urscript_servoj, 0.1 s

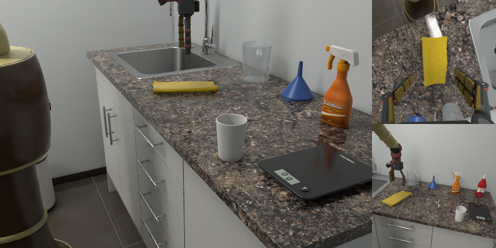R joints 6 29 24 77 0 49 14, 694 -72 157, 1 0 -100, 34 94 0, 110. Torso joints 355. Camera 128 -1303 448, 38 83 -40, 91 -42 -1
servoj([0.1093, 0.5128, 0.4167, 1.3382, 0.0006, 0.8571, 0.2392])
rq_move(42)
set_torso([0.355])

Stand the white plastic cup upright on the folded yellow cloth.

servoj([0.1203, 0.5116, 0.4178, 1.3398, 0.0007, 0.8562, 0.2282])
